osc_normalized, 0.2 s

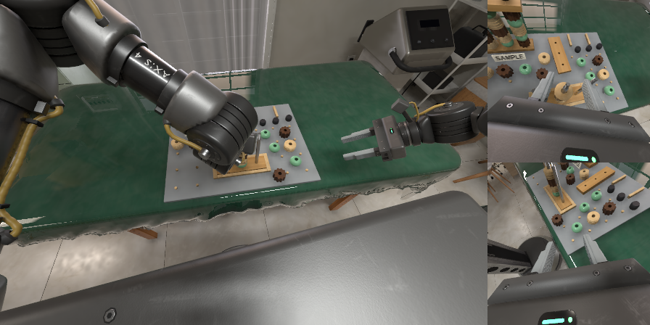R 357 -391 174, 33 69 -65, 90 -43 0, 54. L 465 -93 195, 68 -35 -64, -46 -89 0, 54. Camera 118 -17 597, 52 -13 -84, -24 -97 0

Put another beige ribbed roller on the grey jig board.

[0.000, 0.000, 0.000, 0.000, 0.000, 0.000, 0.01, 0.002, 0.003, -0.089, 0.000, 0.000, 0.000, 0.01]
